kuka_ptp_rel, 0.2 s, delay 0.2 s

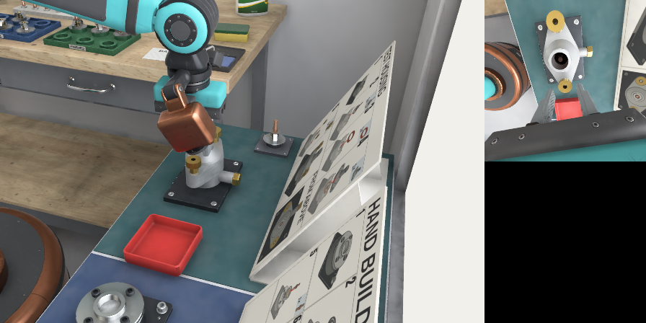R joints -22 3 100 0 77 94, 641 237 123, 0 0 -100, 95 30 0, 40. Camera 1038 -321 569, -39 72 -57, 87 49 3

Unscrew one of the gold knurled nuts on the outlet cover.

PTP_REL {A1 -0.04, A2 0.02, A3 0.34, A4 0.00, A5 -0.37, A6 0.04}
